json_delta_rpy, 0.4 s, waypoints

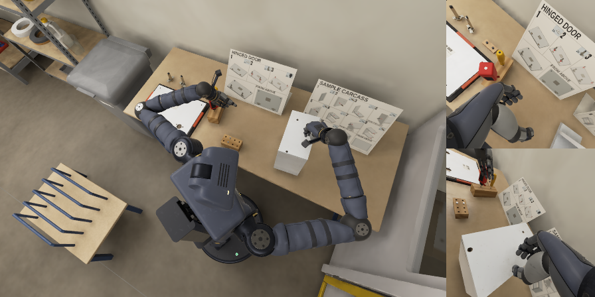R 541 -39 309, 0 0 -100, 43 90 0, 21, tips 15 29 124, 21 64 126, 4 64 125, -13 66 122, -28 68 109. L 417 375 266, 46 -62 -64, -16 -76 63, 65, tips 15 -7 125, 21 -87 125, 4 -87 125, -13 -88 122, -27 -88 110. Base. Camera 32 -226 1282, 17 38 -91, 78 -61 -11

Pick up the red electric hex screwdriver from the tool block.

{"right": {"position": {"x": 0.1, "y": 0.0, "z": -0.4}, "grip": 0.22, "thumb": {"thumb_x": 0.0, "thumb_y": -0.5, "thumb_z": 0.7}, "index": {"index_x": 0.0, "index_y": -0.1, "index_z": 0.0}, "middle": {"middle_x": 0.0, "middle_y": 0.5, "middle_z": 0.2}, "ring": {"ring_x": 0.0, "ring_y": -0.1, "ring_z": 0.0}, "little": {"little_x": 0.1, "little_y": 0.2, "little_z": 0.0}}, "left": {"position": {"x": -7.4, "y": 80.5, "z": 16.8}, "rotation": {"roll": 21.2, "pitch": 11.0, "yaw": -9.4}, "thumb": {"thumb_x": 0.0, "thumb_y": 0.1, "thumb_z": 0.0}, "index": {"index_x": 0.2, "index_y": -0.2, "index_z": -0.1}, "middle": {"middle_x": 0.0, "middle_y": -0.2, "middle_z": 0.0}, "ring": {"ring_x": 0.0, "ring_y": -0.2, "ring_z": 0.0}, "little": {"little_x": -0.3, "little_y": -2.0, "little_z": -0.1}}, "base": {"forward": -0.2, "left": 0.0, "turn_left": 0.0}}
